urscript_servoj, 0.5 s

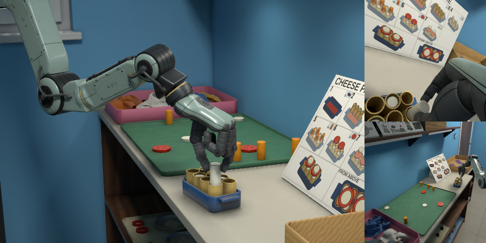R joints 83 17 96 13 -77 -20, 220 -588 109, 1 -3 -100, 47 -88 3, 9, tips 20 35 148, 21 74 150, 8 54 76, -13 51 67. Torso joints 755. Base. Camera -686 -1455 501, 66 71 -23, 73 -68 -2
servoj([1.4416, 0.3016, 1.6810, 0.2261, -1.3405, -0.3455])
rq_move(234)
set_thumb([0.020, 0.035, 0.148])
set_index([0.021, 0.074, 0.150])
set_middle([0.008, 0.054, 0.076])
set_ring([-0.013, 0.051, 0.067])
set_torso([0.755])
set_base([0.000, 0.000, 0.0000])

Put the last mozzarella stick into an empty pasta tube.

servoj([1.4417, 0.2949, 1.6573, 0.2279, -1.3112, -0.3526])
rq_move(255)
set_thumb([0.021, 0.045, 0.146])
set_index([0.023, 0.064, 0.147])
